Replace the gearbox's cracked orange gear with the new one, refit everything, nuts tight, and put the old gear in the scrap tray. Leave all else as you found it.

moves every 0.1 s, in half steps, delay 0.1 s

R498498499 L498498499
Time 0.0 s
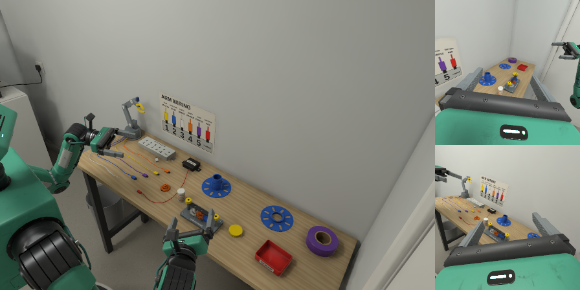C535 R487668394512507599590457492110e450750326 L420670482598507482482507402110e318745506

R497496501 L498496499
R496488500e500490500 L497490501e500492500
R496478500e499480502 L496480500e498482499
R496470498e497472501 L496470500e496470498
R498462499e497464501 L496462498e498462499
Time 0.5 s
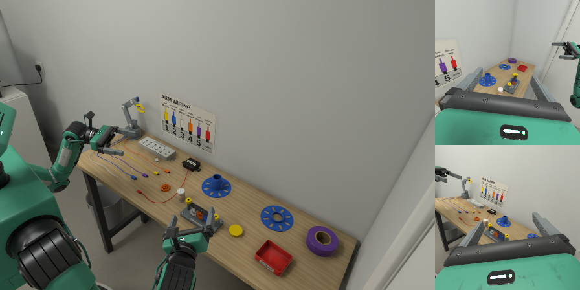C535 R486665394512507599590457492110e450748326 L420667482598507482482507402110e319743506

R498454499e502456501 L498454499e502456501
R497446501e510450499 L498446499e507450504
R496444500e511450497 L497444501e508450507
R498450499e505452498 L496450500e503454504
R498456499e500458500 L496456500e498458499
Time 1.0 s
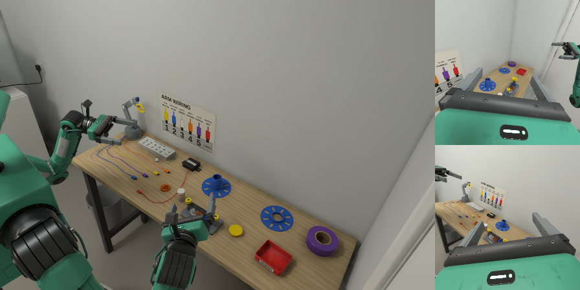C535 R487653394512507599590457492110e451736325 L420655482598507482482507402110e320731507

R496456498e499458502 L498456499e498458499
R496454500e500456500 L498456499e500456500
R497452501e503456499 L498454499e500456500
R497456501e500458500 L496456500e498458499
R496454498e500458500 L496454500e500458500
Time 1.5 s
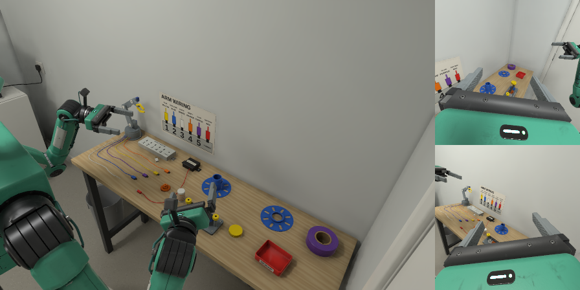C535 R487641394512507599590457492110e452725325 L420643482598507482482507402110e320720507

R496456498e499458502 L496458500e498460499
R496454498e502456501 L498454499e500458500
R497456501e499458502 L498456499e498458499
R497454501e500456500 L498454499e500456500
R497454501e500456500 L496454500e500456500
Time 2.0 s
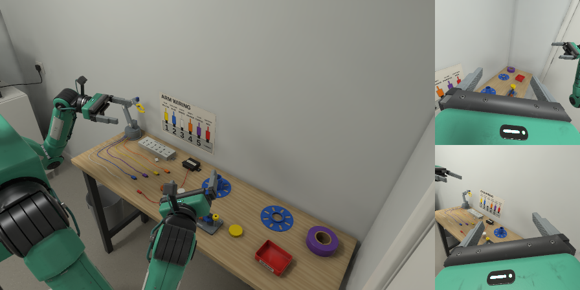C535 R487630394512507599590457492110e452714325 L420632482598507482482507402110e320708507

R496454498e500456500 L496454500e500456500
R496454498e500456500 L496454500e498458499
R496456498e499458502 L498456499e498458499
R497454501e500456500 L498456499e500458500
R497454501e502456501 L497456501e500458500
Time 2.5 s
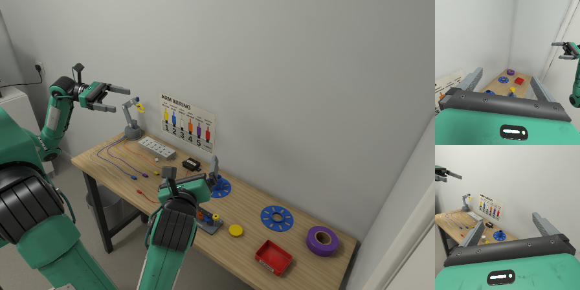C535 R487619394512507599590457492110e452702325 L420620482598507482482507402110e320697507

R496456500e500458500 L496456500e498458499
R496458498e499460502 L496458500e498458499
R496458498e499460502 L496458498e498460499
R497458501e497460501 L496460498e497460496
R497464501e492464502 L498464499e492464493
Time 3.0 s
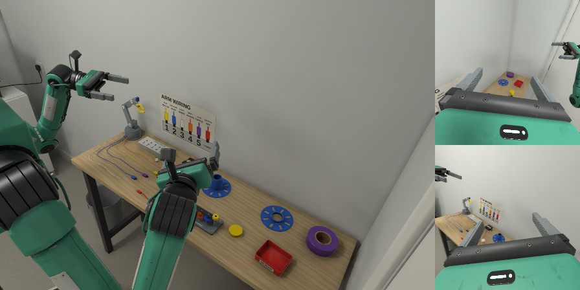C535 R487608394512507599590457492110e451691325 L420610482598507482482507402110e320686507

R496474500e489472503 L497474501e490472493
R496484498e494484503 L496484500e493484496
hold
hold
hold
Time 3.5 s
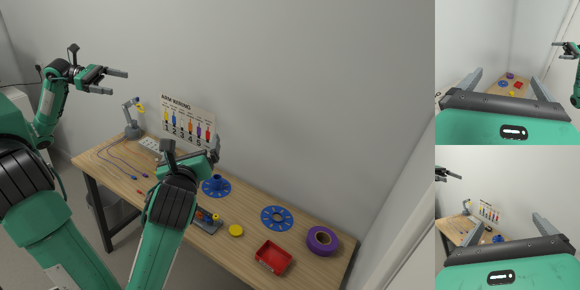C535 R487603394512507599590457492110e449685326 L420605482598507482482507402110e318680506

R496496500 B502496500
B506486500
B511472500
B516460499
B520450499
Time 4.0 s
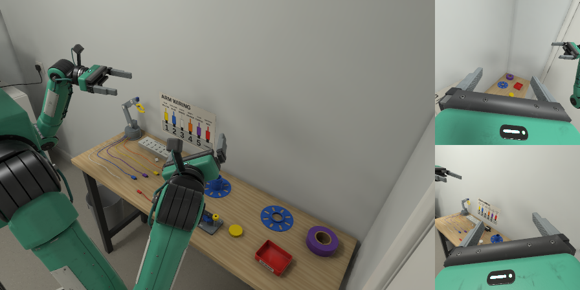C535 R490602393512507599590456492110e455685324 L424605481598506482482507402110e324680504

B523444499
B524441499
B524442499
B522446499
B519453499
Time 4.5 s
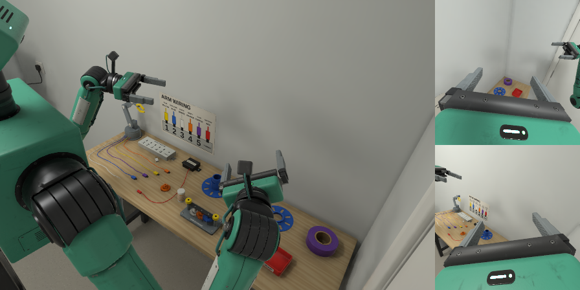C535 R524603379513507599590457491110e484685312 L458605467598507482481507402110e353680493

B515463499
B511475499
B505488500
hold
hold
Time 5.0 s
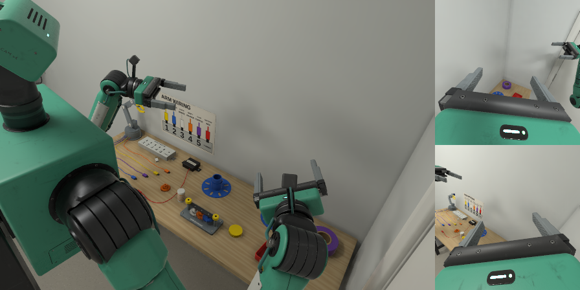C535 R539603373513507599590457491110e501685305 L473605461598507482481507402110e370680486

hold
hold
hold
hold
hold
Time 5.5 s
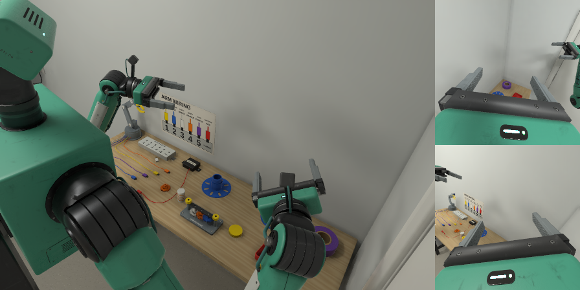C535 R538603373513507599590457491110e500685305 L472605461598507482481507402110e370680486

hold
L498502499508500502500
L506510494520502504491
L515524490540506510500
L520538488556508514484
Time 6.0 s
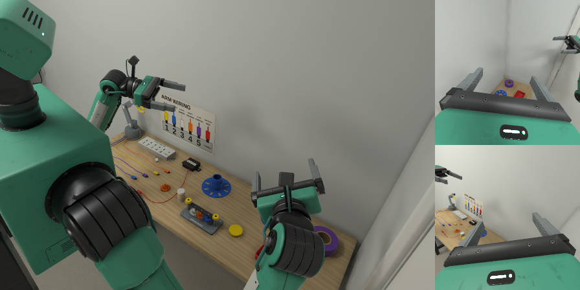C535 R538603373513507599590457491110e500685305 L473607460598511482480516403101e370678488

L524556486568514517500
L525574484574518519492
L525592484574522519500
L525606484573526521492
L523622483570532522500
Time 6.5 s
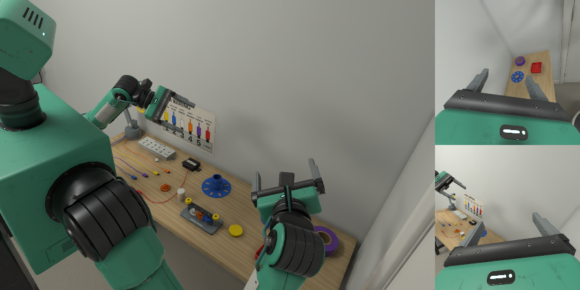C535 R538603373513507599590457491110e500685305 L480626457591538483461564434077e369667499

L523632483568536521491
L523640483566538522500
L523642483563542523492
L523642483560546523500
L522640485558550522492
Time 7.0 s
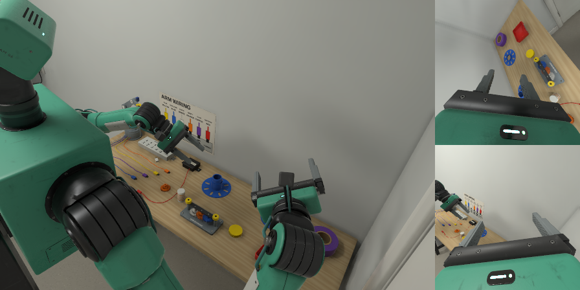C535 R538603373513507599590457491110e500685305 L488662452575565486434575497059e371662502

L520634484556554523500
L520626484551554523492
L520616484547558526500
L520608484545560527497e579482488
L522594485542562527500e584478484
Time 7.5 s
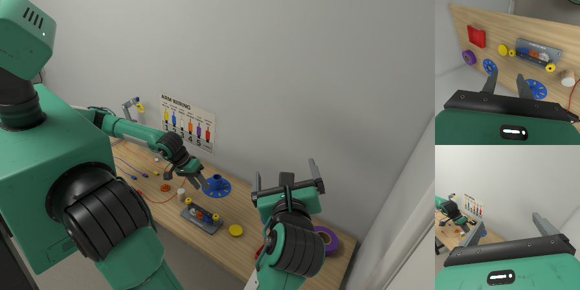C535 R538603373513507599590457491110e500685305 L494696448552585490436547561040e384658503

L521582482538564527500e587476479
L522566485533568527500
L520556484528570529500
L519540485525570529500
L519530485521570529500
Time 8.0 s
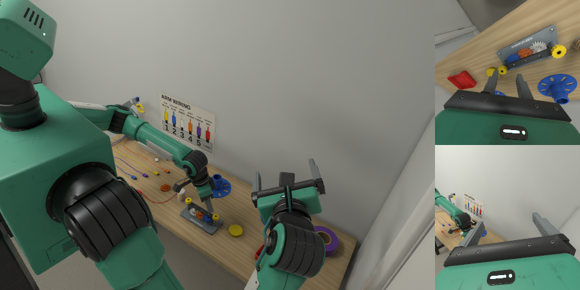C535 R538603373513507599590457491110e500685305 L501715444524597495479510597040e407651497

L519520485517566527500
L517512486512558525500
L510504490506542519500
L505500496503524511500
L498498499503510504500
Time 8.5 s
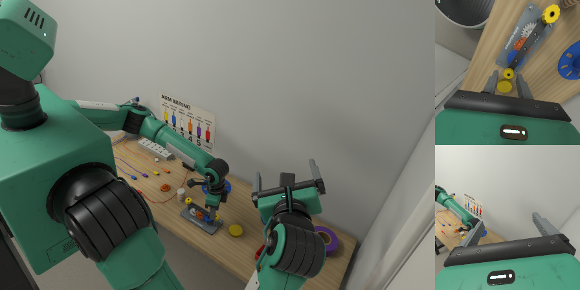C535 R538603373513507599590457491110e500685305 L505720441501600499528500596040e425643487

hold
L497498501500500500500
hold
hold
hold
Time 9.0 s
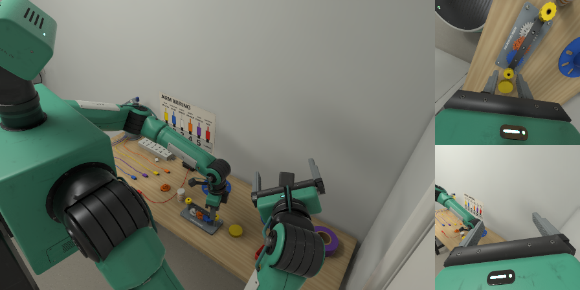C535 R538603373513507599590457491110e500685305 L505720441500600500530500595040e427643486

hold
L496496500
hold
L496496500
L496498500
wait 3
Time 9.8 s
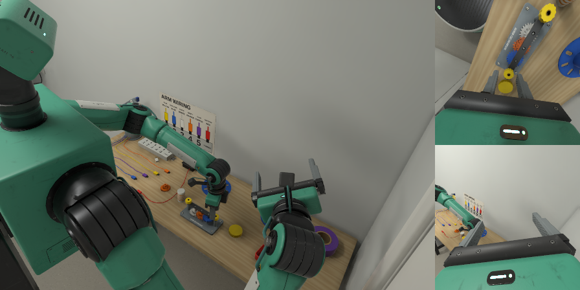C535 R538603373513507599590457491110e500685305 L505720441500600500530500595040e427643487

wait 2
L500502500
L504506502e500512491
L504512505
L504518505
L504518502
L500516500
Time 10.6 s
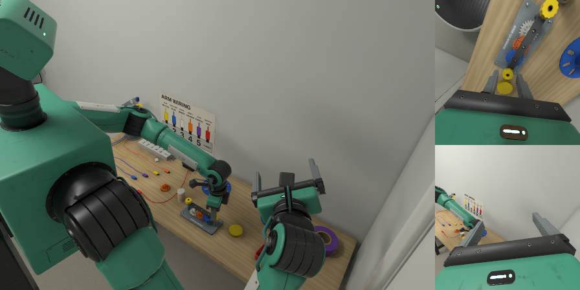C535 R538603373513507599590457491110e500685305 L506722442500600500530500595040e427645485

hold
L496504500500500500472
hold
hold
hold
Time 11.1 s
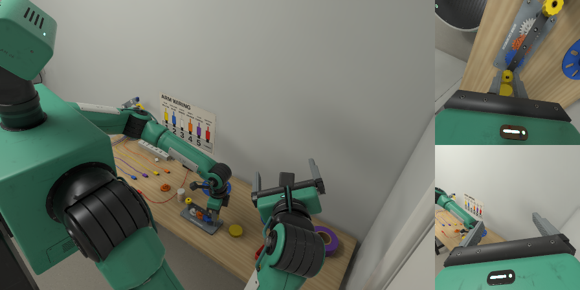C535 R538603373513507599590457491110e500685305 L507725442500600500530500595025e427646484

L498498499500492500500
L498498499500450500500
L498498499500404500500
L498498499500380500500
L497498501501374498500e488532489
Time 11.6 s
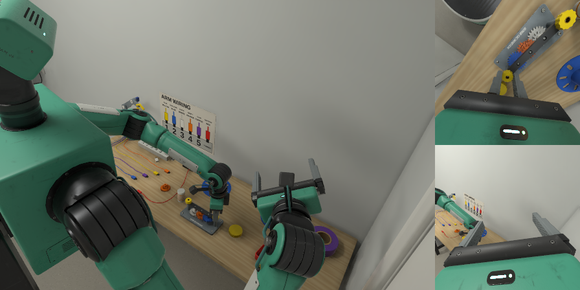C535 R538603373513507599590457491110e500685305 L507725442500600500497500600024e426648484

L497498501501376498500
L497498501500376500500
L497498501500376500500
L497498501500376500500e490534481
L497498501500376500500
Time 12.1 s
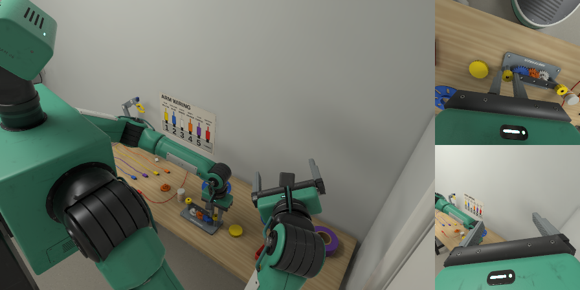C535 R538603373513507599590457491110e500685305 L507725442500600500409500540024e423655481

L497498501500374500500
L497498501500374500500e491536475
L497498501500376500500
L496498500500376500500
L496498500500376500500e490534467
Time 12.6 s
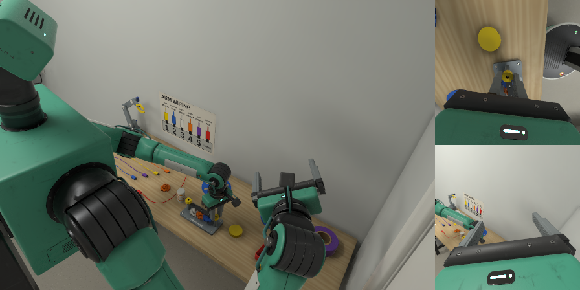C535 R538603373513507599590457491110e501685305 L507725442500600500424500435024e419665476

L496498500502376501500
R496498500 L496498500500376500500
L496498500500376500500
L496498500499376502500e498520474
L496498500499376502500e503504490
